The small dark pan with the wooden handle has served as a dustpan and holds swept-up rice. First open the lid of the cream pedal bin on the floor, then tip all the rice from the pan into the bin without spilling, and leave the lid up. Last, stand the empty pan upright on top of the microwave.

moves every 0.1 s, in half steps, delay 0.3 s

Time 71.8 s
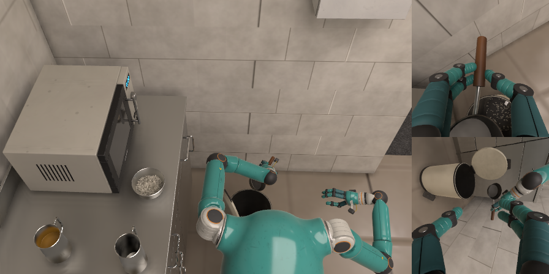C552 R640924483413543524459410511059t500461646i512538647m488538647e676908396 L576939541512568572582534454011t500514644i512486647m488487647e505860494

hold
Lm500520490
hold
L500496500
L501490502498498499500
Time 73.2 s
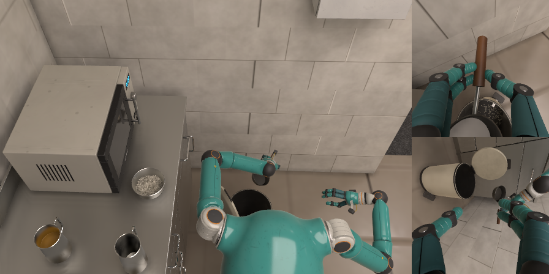C552 R640924483413543524459410511059t500461646i512538647m488538647e676908396 L579926544521570568588516456011t500514644i512486647m488487647e499854495

L515438513490494478500e485472500
L513438514490494478500e484472499
L513438514490494478500e484476499
L511442514490494478500e482482499
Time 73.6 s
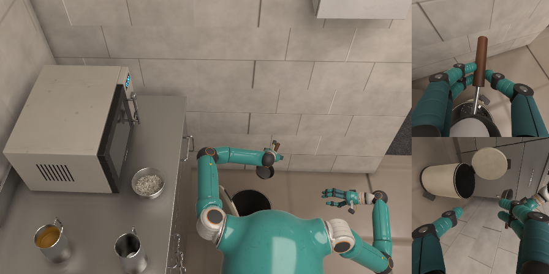C552 R640924483413543524459410511059t500461646i512538647m488538647e676908396 L582913547530571564591498459011t500514644i512486647m488486647e495849495

L513442512490494478500e488482499
L511448512491496481500e490484499
L510458509492496485500e494484498
L507468506493496488500
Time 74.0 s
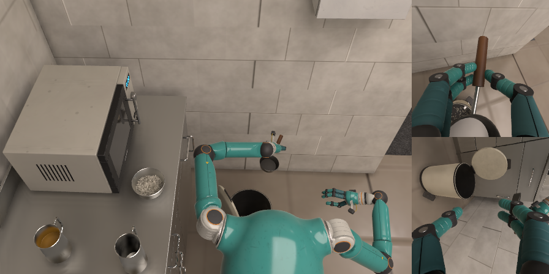C552 R640924483413543524459410511059t500461646i512538647m488538647e676908396 L585901550539569561591480464011t500514644i512486647m488486647e492845495

L505472504497498491500t500475487m500523489
L503484503497498495500
L503488503497498497500
hold
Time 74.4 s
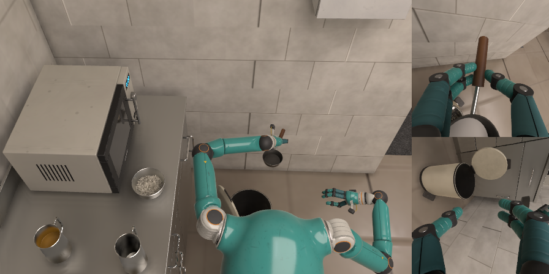C552 R640924483413543524459410511059t500461646i512538647m488538647e676908396 L587893552545567559589469468011t500514644i512486647m488486647e490843494

hold
hold
R500498500 L498496499
R500490500e500492500 L498488499500500500500e496502499
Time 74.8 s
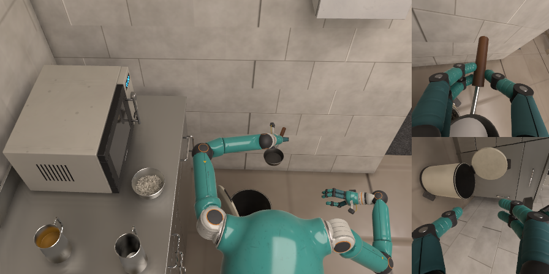C552 R640924483413543524459410511059t500461646i512538647m488538647e676908396 L587892552545567559589467469011t500514644i512486647m488486647e490843494

R500480500e500482500 L499476498e495500496
R500470500e500472500 L501468498e498492493
R500462500e498466499 L500460500m500524488e500482492
R500454500e500460500 L500452500e500472492
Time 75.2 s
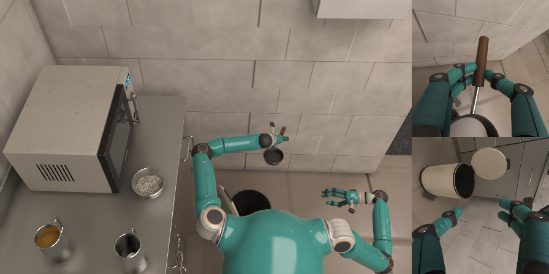C552 R640922483413543524459410511059t500461646i512538647m488538647e676906396 L587889552545567559589467468011t500514644i512486647m488486648e490843494

R500448500e502460501 L501446498e502468492
R500452500e500462500 L501452498e502468492
R500454500e500462500 L500454500500500500500e502466492
R500462500500500500500e498464499 L500460500e502466494
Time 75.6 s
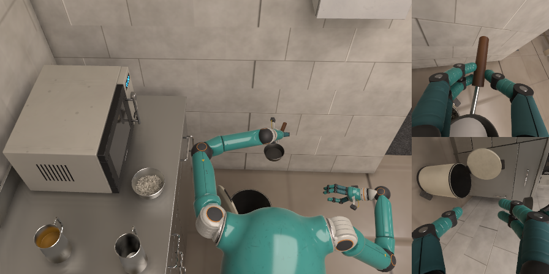C552 R640912483413543524459410511059t500461646i512538647m488538647e676898397 L587879552545567559589467468011t500514644i512486647m488486647e490838492

R501460502e500462500 L500458500e502466494
R499462502e498462499 L500458500t500476488m500524487e502466494
R500458500e498462499 L500456500e502462492
R500460500502500501500e498462499 L501458498e502462492
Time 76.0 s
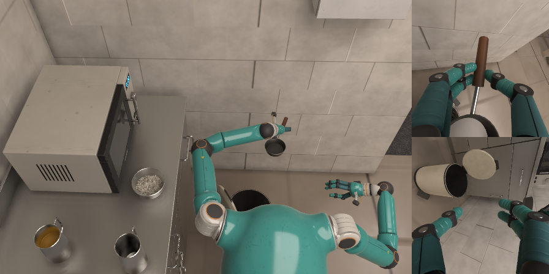C552 R640903483413543524459410511059t500461646i512538647m488538647e676890397 L587870552545566560589467468011t500514644i512486647m488486648e490831491

R500456500e498460499 L500456500e502460492
R500452500e498458501 L498452499499500502500e502458492
R500456500e498458501 L498454499e502456492
R500458500e498458501 L501456498e503458490
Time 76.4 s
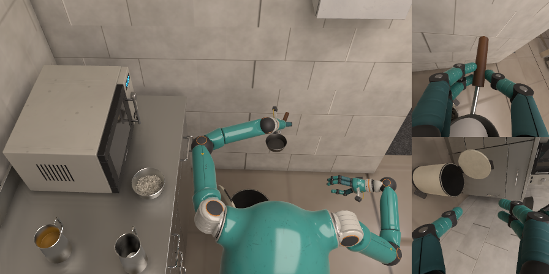C552 R640893483413542524459409510059t500461646i512538647m488538647e676881397 L587860552545566559589467468011t500514644i512486647m488486647e491823490

R500456500e498458501 L501452498500500500500e503456490
R500452500e498456501 L500448500e503454488
R500456500e496456501 L500454500e504454487
R500458500e496456501 L500458500e506452485
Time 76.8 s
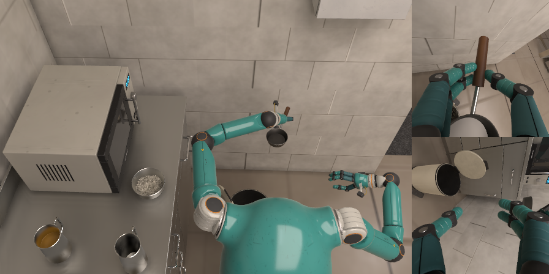C552 R640883483413542524459409510059t500461646i512538647m488538647e675872397 L587850552545566560589468468011t500514644i512486647m488486647e492813488

R500458500502500499500e496454501 L501456498e506452485
R500458500e496454501 L499456498e507454483
R500458500e493454502 L501456498e508452479
R500460500e491454502 L500460500e511452476
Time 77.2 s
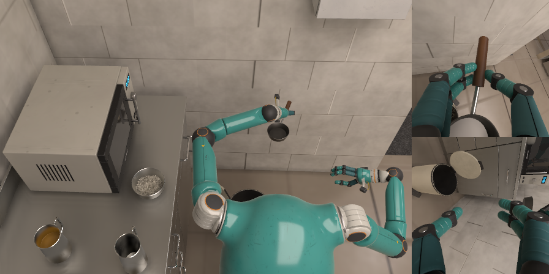C552 R640874483413542525459409509059t500461646i512538647m488538647e674862397 L587841552545566560589468468011t500514644i512486647m488486647e493804485

R501466498498500499500e492454500 L500466500e514456473
R499474498e490456499 L499476498e517460470
R499484498498500499500e489464501 L499488498498500501500e517470470
R499496496496500501500e492480500 L498502499496500501500e514488481
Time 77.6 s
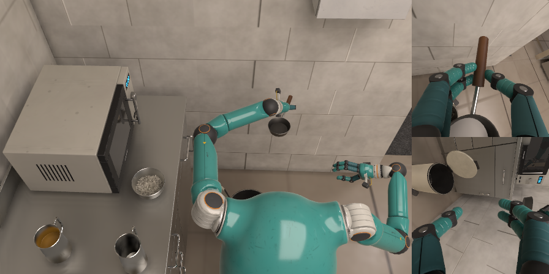C552 R640866483413542525459409509059t500461646i512538647m488538647e673853397 L587832552545566560589468468011t500514644i512486647m488486647e496794480

R501506496 L500514500t500477489m500525486
hold
hold
hold
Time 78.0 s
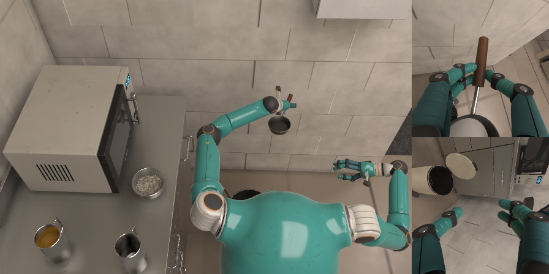C552 R640865482413543523459410511059t500461646i512538647m488538647e671848397 L587833552545567558589467469011t500514644i512486647m488486647e499791475

R500496500
hold
L496492499
L492488500
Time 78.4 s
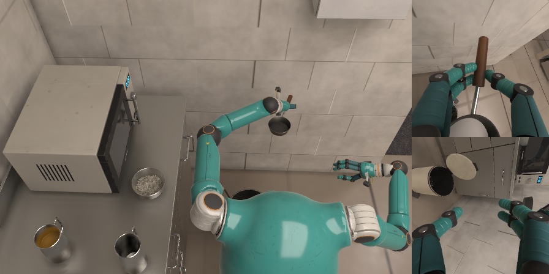C552 R640864483413543524459410511059t500461646i512538647m488538647e671848397 L587832552545567559589467468011t500514644i512486647m488487647e499791476

L487484500500498500500
L484482499499496502500
L477478500499494502500
L473472500500492500500
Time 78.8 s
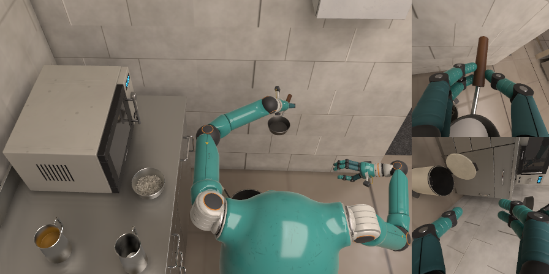C552 R640864483413543524459410511059t500461646i512538647m488538647e671848397 L585831552545567559589467469011t500514644i512486647m488487647e497790476

L466468501498492499500
L460464501499492502500
L454462501499490502500
L448458501499488502500
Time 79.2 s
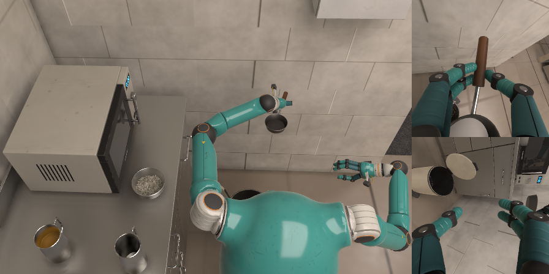C552 R640864483413543524459410511059t500461646i512538647m488538647e671848397 L581827552542567562591468473011t500514644i512486647m488487647e494788476

L441452501500488500500
L437448500500488500500
L430448502499486502500
L426446503499484502500
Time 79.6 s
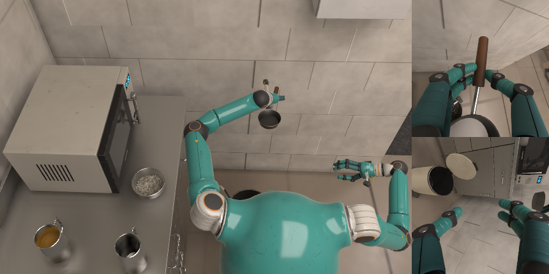C552 R640864483413543524459410511059t500461646i512538647m488538647e671848397 L568817553536566565593468481011t500515644i512486647m488487647e484783475

L418444503499482502500
L414442502499482502500
L410444502499482502500
L410446502501482502500
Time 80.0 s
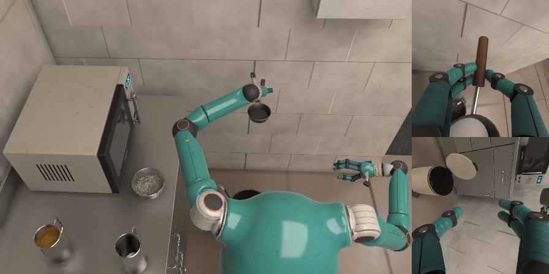C552 R640864483413543524459410511059t500461646i512538647m488538647e671848397 L552806553528566570595469491011t500515644i512486647m488487647e474776472

L410448502501480502500
L410450501500480500500
L408452500498482499500
L404452499498482501500
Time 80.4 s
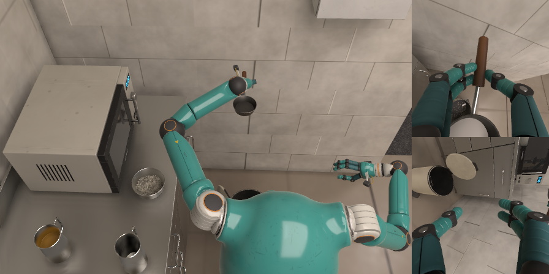C552 R640864483413543524459410511059t500461646i512538647m488538647e671848397 L532795554517565574595471504011t500515644i512486647m488487647e464771467

L406452495499482502500t500477489m500526485e460472467
L405454491500482500500e460474465
L403456488498480499500e461476463
L400456485498480499500e461480463
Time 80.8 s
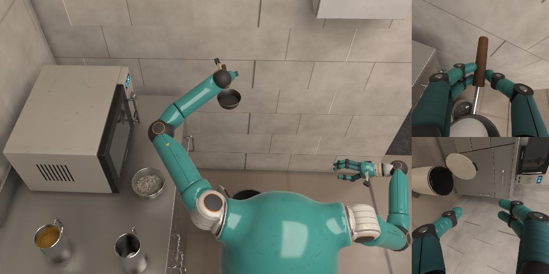C552 R640864483413543524459410511059t500461646i512538647m488538647e671848397 L512785554507565575594471517011t500515644i512486647m488487647e455766461

L401460483498480501500
L399454483500482500500
L397458480500482500500
L400466479498480499500
